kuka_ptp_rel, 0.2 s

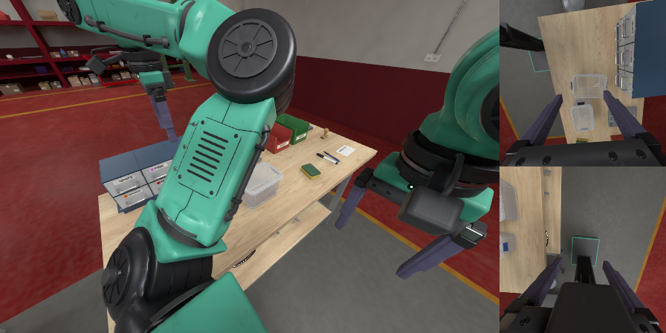R joints 121 13 -76 103 124 -101 98, 326 60 372, 0 0 -100, 0 -100 0, 80. L joints 134 3 63 100 42 100 60, 178 520 420, 0 0 -100, 3 100 0, 80. Torso joints 877. Camera 105 70 621, 47 62 -63, 80 -61 0

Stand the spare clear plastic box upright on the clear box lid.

R: PTP_REL {A1 -0.01, A2 -0.04, A3 -0.02, A4 -0.06, A5 -0.02, A6 -0.01, A7 -0.03}
L: PTP_REL {A1 0.03, A2 -0.27, A3 2.03, A4 1.57, A5 0.07, A6 -2.21, A7 -4.56}
L: GRIP(76.0)
